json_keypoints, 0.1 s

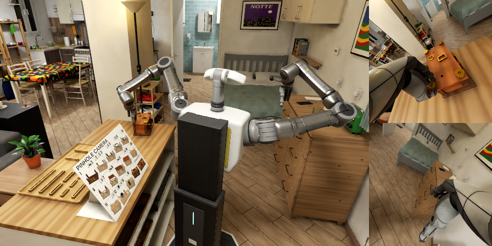R 546 -237 327, 0 0 -100, 100 0 0, 104, tips 9 -10 133, 25 112 135, 7 113 135, -11 113 131. L 206 688 118, 0 0 -100, -80 -61 0, 15, tips 16 -36 134, 26 -67 135, 7 -67 135, -11 -44 64. Base. Camera -930 -368 808, 79 44 -42, 49 -87 0
{"right": {"points": [546.2, -237.0, 447.2, 484.1, -237.2, 327.3, 607.8, -237.1, 327.0], "thumb": [8.8, -10.0, 133.1], "index": [24.9, 112.2, 134.9], "middle": [6.5, 112.7, 135.3], "ring": [-11.4, 113.1, 131.3]}, "left": {"points": [205.5, 688.0, 238.0, 192.0, 677.3, 118.0, 219.9, 698.5, 118.1], "thumb": [16.2, -35.9, 133.8], "index": [26.5, -67.2, 135.5], "middle": [7.3, -67.0, 134.9], "ring": [-10.6, -43.7, 63.6]}, "base": [0.0, 0.0, 0.000]}

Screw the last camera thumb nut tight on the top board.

{"right": {"points": [546.1, -237.4, 447.0, 484.2, -237.4, 327.1, 607.9, -237.4, 327.0]}, "left": {"points": [206.4, 687.0, 235.0, 198.6, 680.6, 115.0, 214.9, 692.9, 115.0], "thumb": [19.1, -66.7, 119.9], "index": [23.1, -50.3, 129.5], "middle": [6.3, -52.0, 128.0], "ring": [-10.6, -44.4, 61.7]}, "base": [0.1, 0.0, 0.000]}
